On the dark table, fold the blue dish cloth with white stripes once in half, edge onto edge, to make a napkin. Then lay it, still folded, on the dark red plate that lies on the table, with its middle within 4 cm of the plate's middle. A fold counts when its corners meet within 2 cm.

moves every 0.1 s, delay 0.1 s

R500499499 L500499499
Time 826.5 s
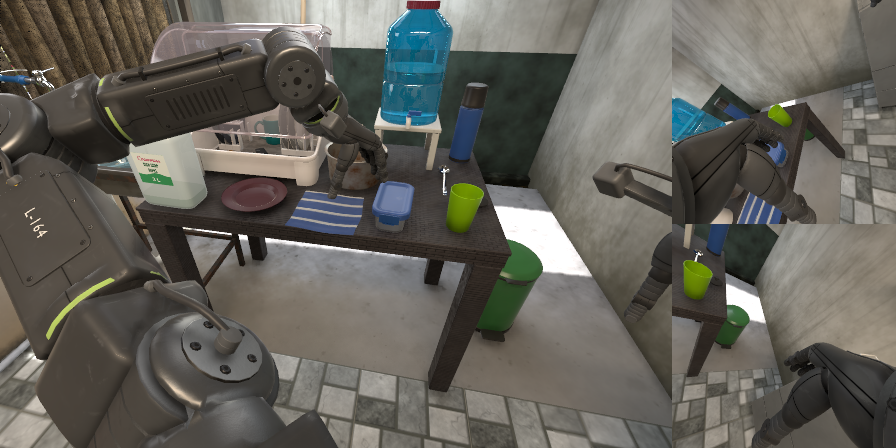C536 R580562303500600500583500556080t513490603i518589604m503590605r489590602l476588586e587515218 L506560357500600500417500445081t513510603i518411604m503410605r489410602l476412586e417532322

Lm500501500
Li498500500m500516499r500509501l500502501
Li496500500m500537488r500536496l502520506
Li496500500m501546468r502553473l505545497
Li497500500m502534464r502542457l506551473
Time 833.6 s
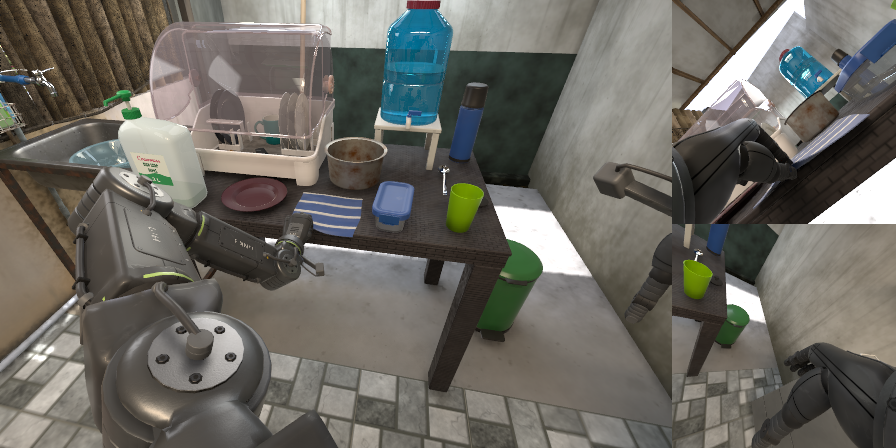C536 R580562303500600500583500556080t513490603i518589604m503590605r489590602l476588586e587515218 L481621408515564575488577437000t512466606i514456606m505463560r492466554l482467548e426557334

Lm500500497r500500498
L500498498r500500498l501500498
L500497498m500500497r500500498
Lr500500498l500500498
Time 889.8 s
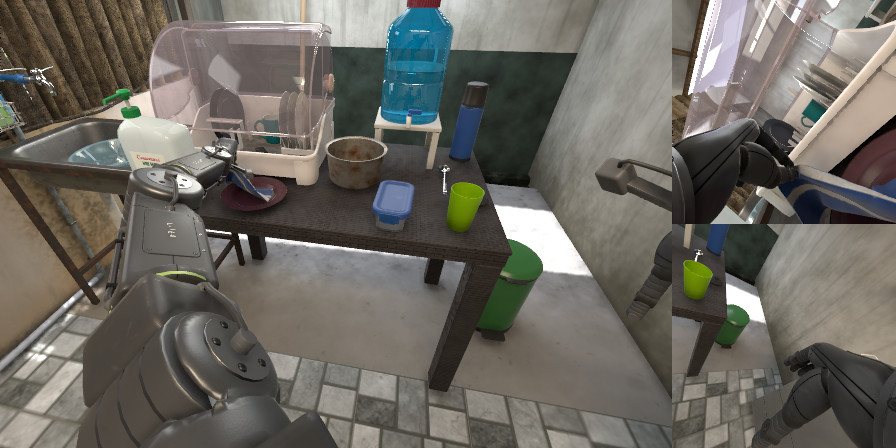C536 R580561303500600500583500556080t513490603i518589604m503590605r489590602l476588586e587515217 L422598457478575562496563423000t511467605i514457606m506462553r492464547l482465542e435560340

L484506491508493504500
L486512491505494503500
L491514492
L496511494
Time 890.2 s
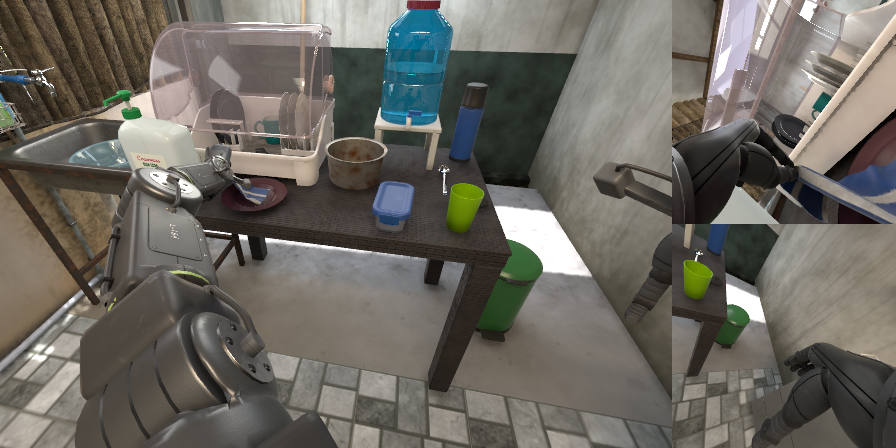C536 R580562303500600500583500556080t513490603i518589604m503590605r489590602l476588586e587515217 L416601456470569566498569427000t511467605i514457606m506462553r492464547l482465542e434560339

hold
hold
hold
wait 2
L498503491498502498500
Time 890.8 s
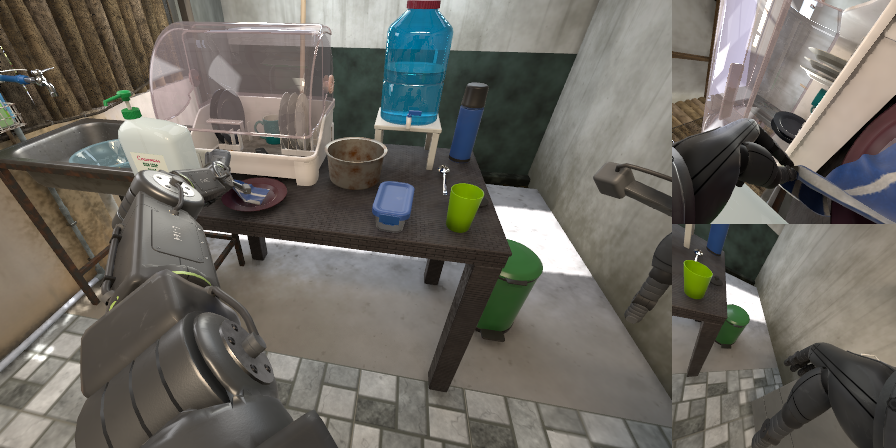C536 R580562303500600500583500556080t513490603i518589604m503590605r489590602l476588586e587515217 L416603455470569566499569427000t511467605i514457606m506462553r492464547l482465542e434561339

L497507484495503497500
L495512477491503495500
L495515475488503495500
L496518475485503494500
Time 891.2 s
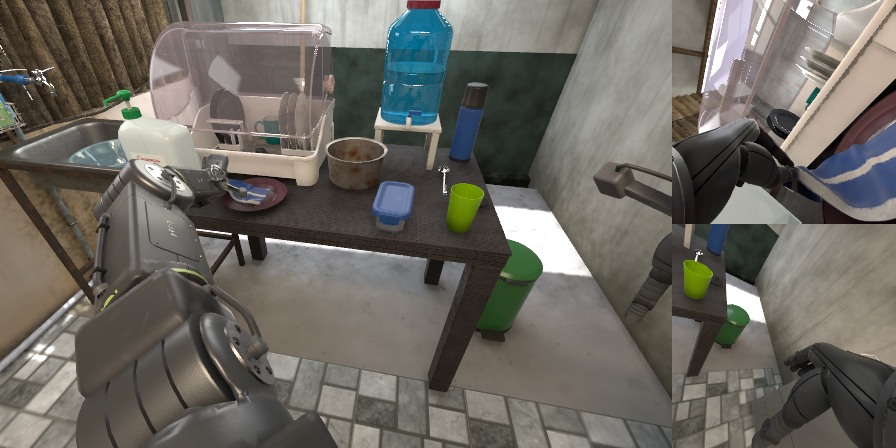C536 R580562303500600500583500556080t513490603i518589604m503590605r489590602l476588586e587515217 L415606450474573563499565424000t511467605i514457606m506462553r492464547l482465542e432557338

L498518478483503494500
L500517481482502495500
L503515485482501495500
L506510489483500496500
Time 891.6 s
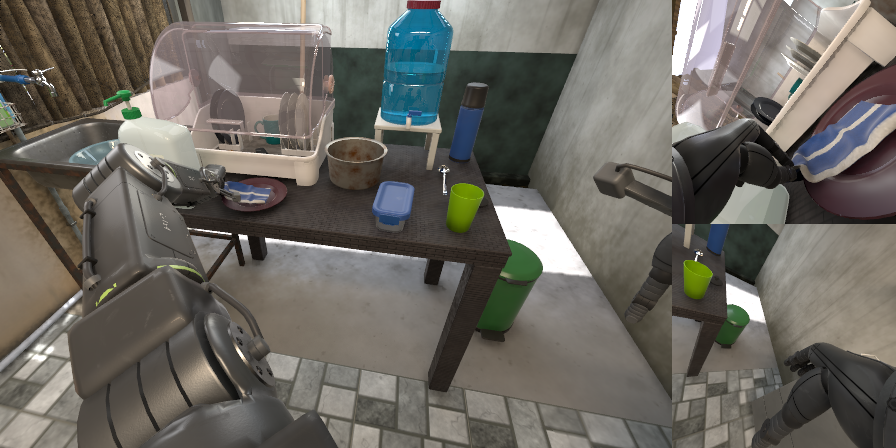C536 R580562303500600500583500556080t513490603i518589604m503590605r489590602l476588586e587515217 L415613443480585549500550413000t511467605i514457606m506462553r492464547l482465542e430551337

L509506493484501496500
L508502495489501497500
hold
hold
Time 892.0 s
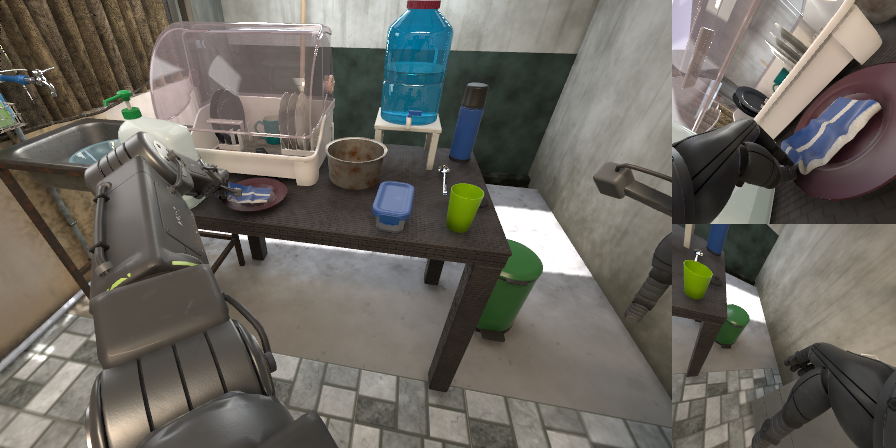C536 R580562303500600500583500556080t513490603i518589604m503590605r489590602l476588586e587515217 L417615441484593534501535406000t511467605i514457606m506462553r492464547l482465542e433548339

hold
hold
hold
L494499499
L488500499
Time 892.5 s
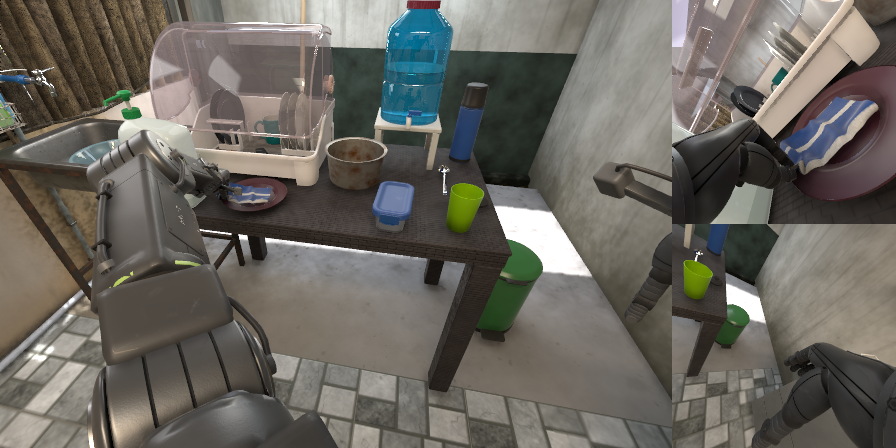C536 R580562303500600500583500556080t513490603i518589604m503590605r489590602l476588586e587515217 L417615441485593534501534406000t511467605i514457606m506462553r492464547l482465542e434547339

L484502500
L485502499
L490501499t502489496i502510496m500501502r500500501l500500501
L494500498t502498499i500500499m500502506r500501503l500501503
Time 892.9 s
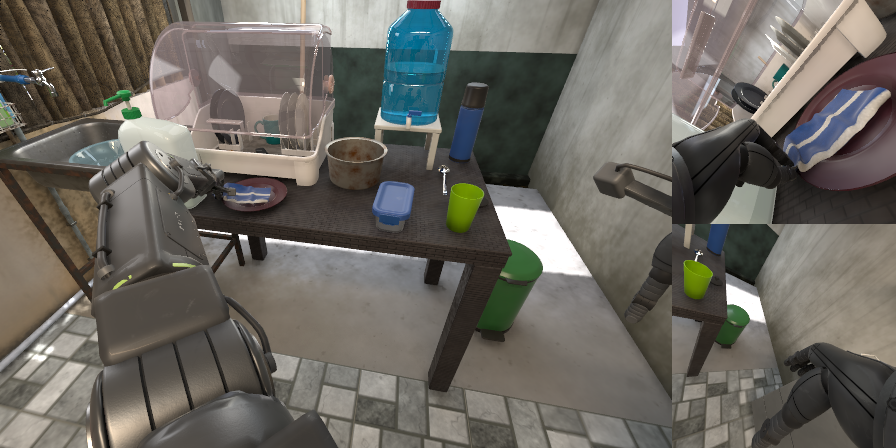C536 R580562303500600500583500556080t513490603i518589604m503590605r489590602l476588586e587515217 L413616441485593533501534406000t511467605i514457606m506462553r492464547l482465542e433551339

Lt501504500i499494500m500501505r500502507l501502506
Lt501506500i498493500m500501506r500501505l500501504
Li499493500m499500505
Lt500502500i499497500m500500502r500500502l500500501
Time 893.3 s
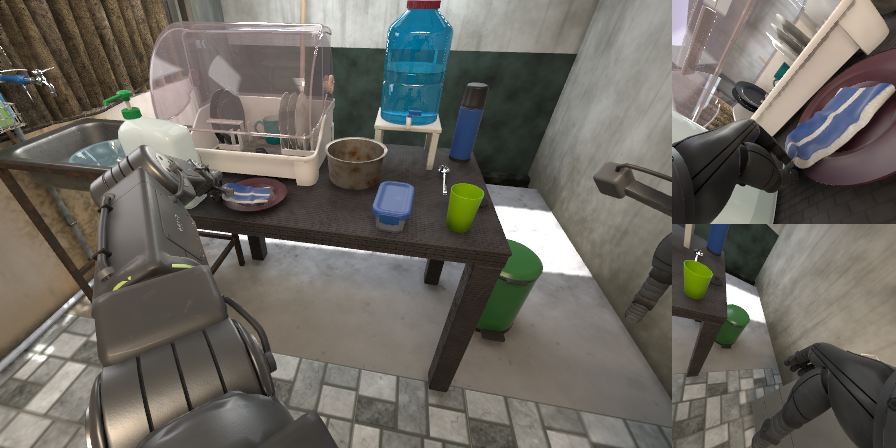C536 R580562303500600500583500556080t513490603i518589604m503590605r489590602l476588586e587515217 L412616441485593534501534406001t513471605i513451606m506464560r492466553l482467548e433552339

Li500499500m500499502l500500501
L500498497t500502500i500498500r500500502l500500501
L500496497t500504500i500496500l500500501
L500493496500500499500t500502500i500498500r500500501
L499486494497500498500t500505500i500495500l501500501
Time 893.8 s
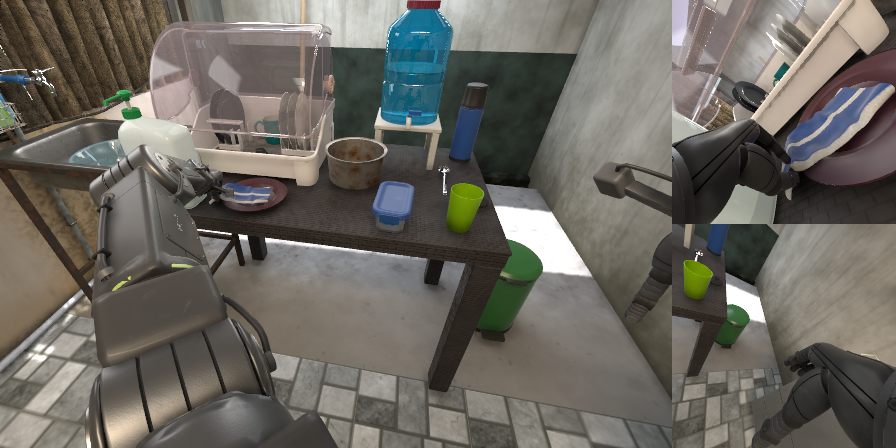C536 R580562303500600500583500556080t513490603i518589604m503590605r489590602l476588586e587515217 L412616441485593534501534406005t513473605i513448605m505463562r492466555l481467549e433552339

L498478492495499495500t500502500i499498500
L498470491492499493500t500504500i499496500
L498467490492499492500i500497500
L499474492494499494500
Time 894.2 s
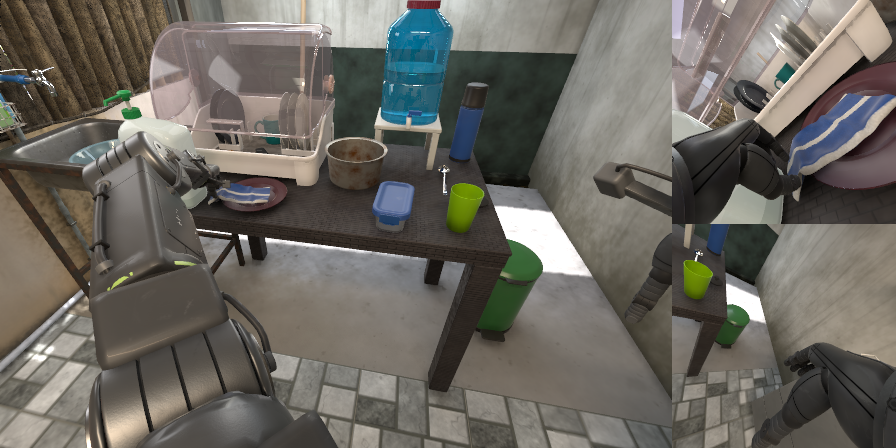C536 R580562303500600500583500556080t513490603i518589604m503590605r489590602l476588586e587515217 L412611440488595529503530405012t512478605i512444605m505463563r492466555l482467550e433546338

hold
hold
hold
hold
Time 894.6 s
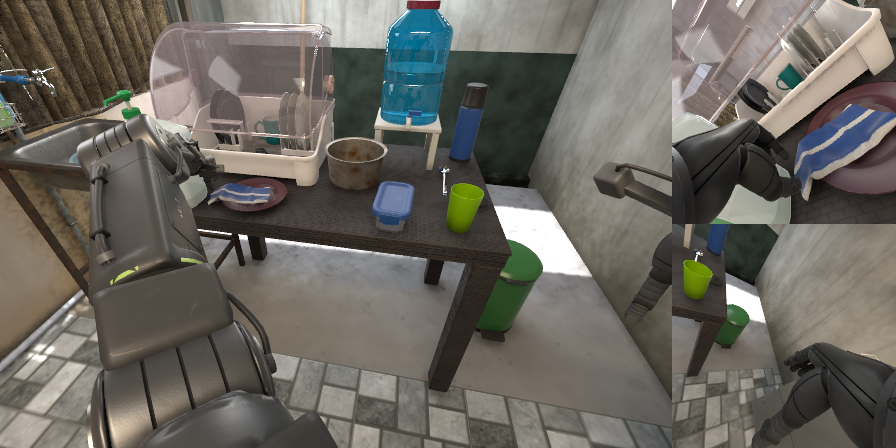C536 R580562303500600500583500556080t513490603i518589604m503590605r489590602l476588586e587515218 L412605438493597524505525403015t512480605i513441605m505463563r492466555l482467550e434541338

hold
L514503506506501499500
L528509513513502499500
L539514519518503498500
L542515521520502498500
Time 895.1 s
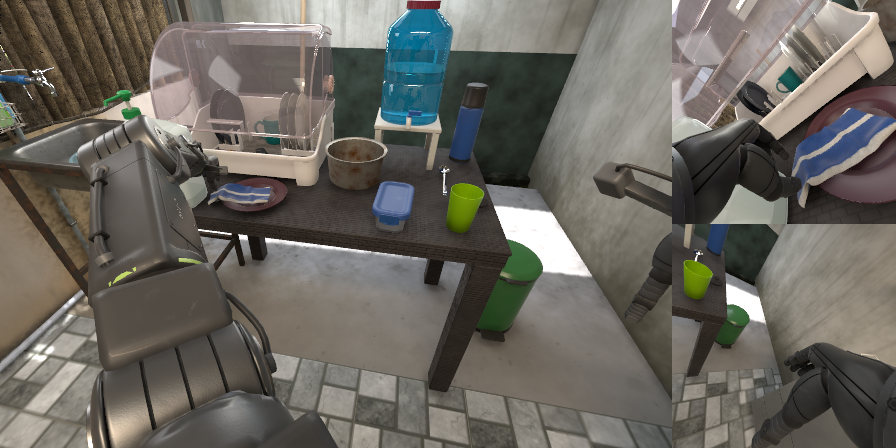C536 R580562303500600500583500556080t513490603i518589604m503590605r489590602l476588586e587515218 L415606440494596529505529404015t512480605i513441605m505463563r492466555l482467550e434543338

L544515522521502498500
L545515523520502498500
L541517519516503498500
L533519513
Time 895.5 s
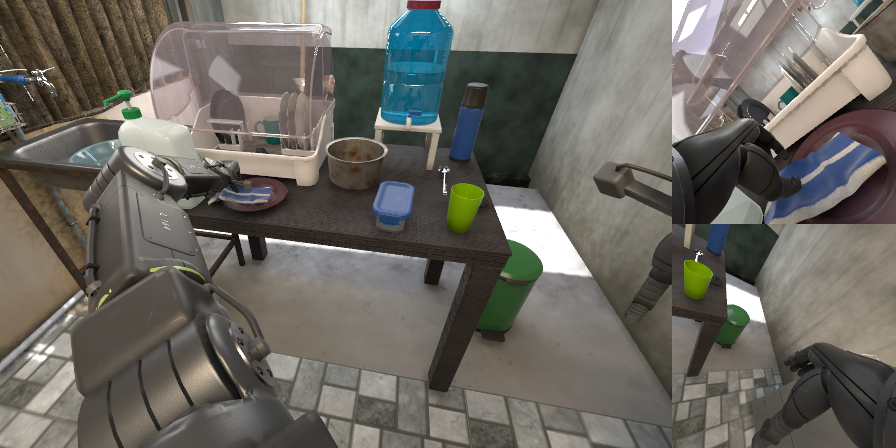C536 R580562303500600500583500556080t513490603i518589604m503590605r489590602l476588586e587515217 L428611448496587549504549413015t512480605i513441605m505463563r492466555l482467550e431554338

L520518506
L511515501
L506508499
L508504497
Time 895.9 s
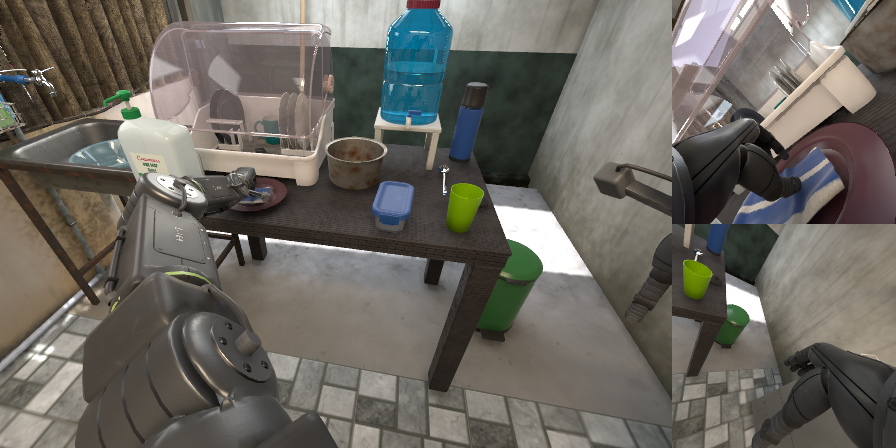C536 R580562303500600500583500556080t513490603i518589604m503590605r489590602l476588586e587515217 L436617452498583556502556417015t512480605i513441605m505463563r492466555l482467550e435563340

L511500496
L514500496
L511499497t501503500
hold
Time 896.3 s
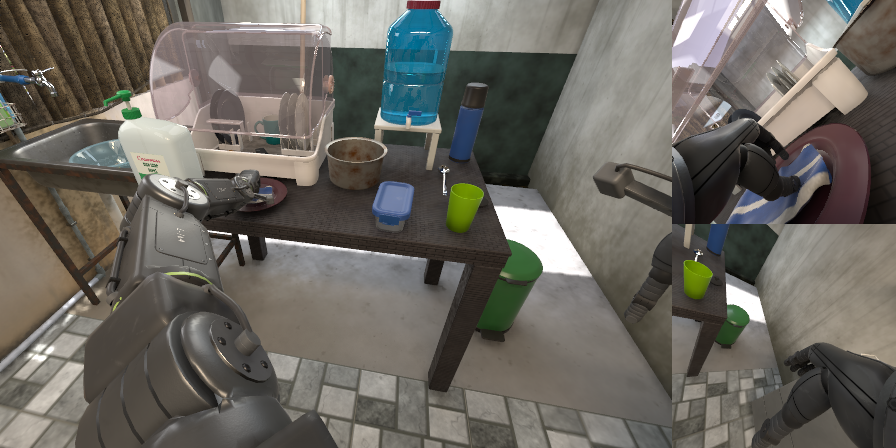C536 R580562303500600500583500556080t513490603i518589604m503590605r489590602l476588586e587515218 L439618451498583556503556417014t512478604i513441605m505463563r492466555l482467550e436563340

L502499498
Lt501503500
Lt501504500
hold
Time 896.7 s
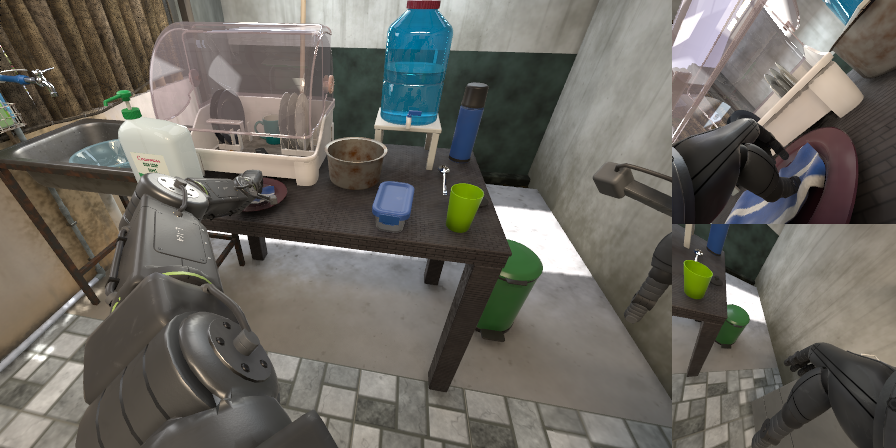C536 R580562303500600500583500556080t513490603i518589604m503590605r489590602l476588586e587515218 L441618451498583556503556417014t513479604i513441605m505463563r492466555l482467550e435562340

L499499499t500504501
L495499499
L492500500
L489500500
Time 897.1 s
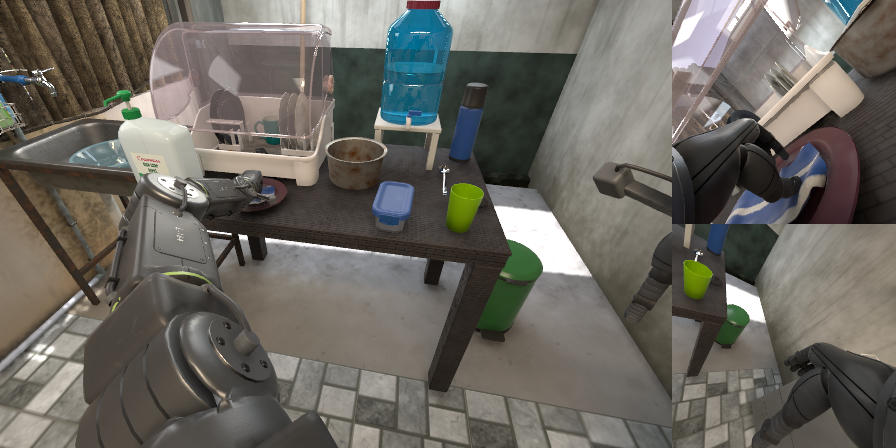C536 R580562303500600500583500556080t513490603i518589604m503590605r489590602l476588586e587515218 L440618451498583556503556417015t514479604i513441605m505463563r492466555l482467550e435562340

L490497500t499504501
L494491499
L496488498499499500500
L500487496495498500500t499503500
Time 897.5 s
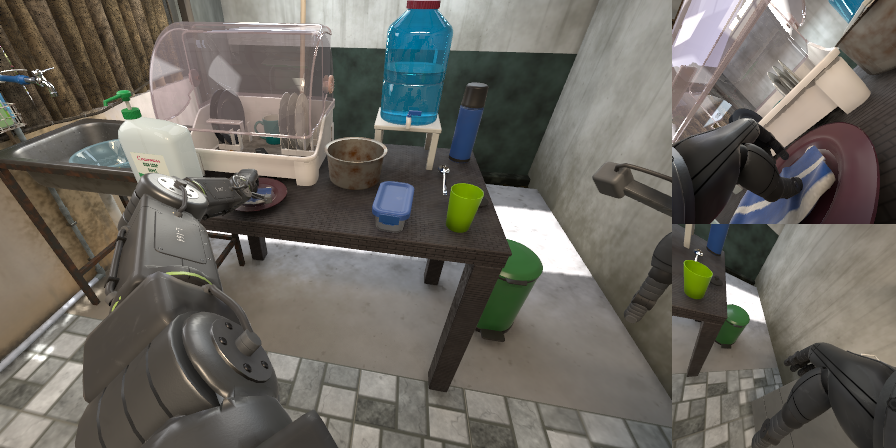C536 R580562303500600500583500556080t513490603i518589604m503590605r489590602l476588586e587515218 L438618451498583556503556417016t513481605i513441605m505463563r492466555l482467550e435563340

L501489494491498500500t500499500
L503490493488497499500t500497499
L504491493486497499500
L504492492483497499500
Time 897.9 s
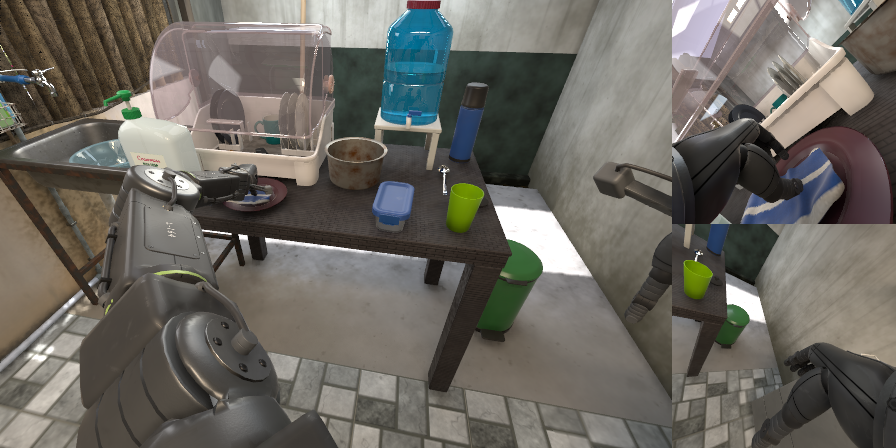C536 R580562303500600500583500556080t513490603i518589604m503590605r489590602l476588586e587515217 L438614450497588548506548412017t513481605i513441605m505463563r492466555l482467550e434559339

L505492490481498498500
L506492489480498498500
L506494490485499498500
hold
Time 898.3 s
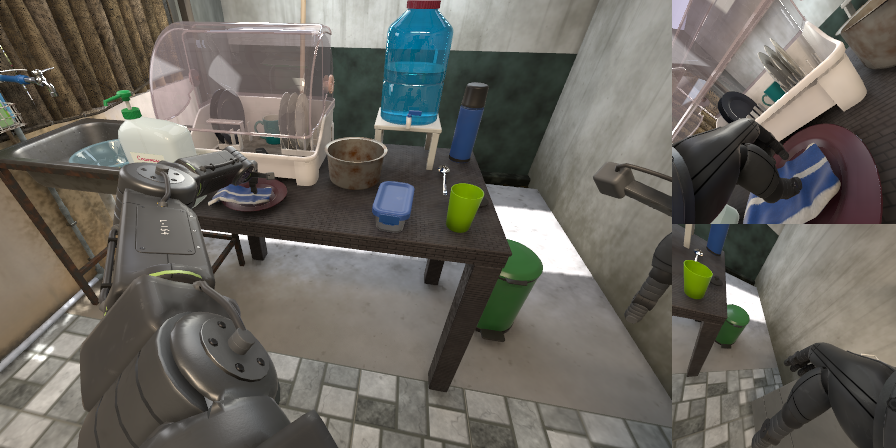C536 R580562303500600500583500556080t513490603i518589604m503590605r489590602l476588586e587515217 L439612447497596529510529405016t513480604i513441605m505463563r492466555l482467550e434558339

hold
hold
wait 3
L500499499
hold
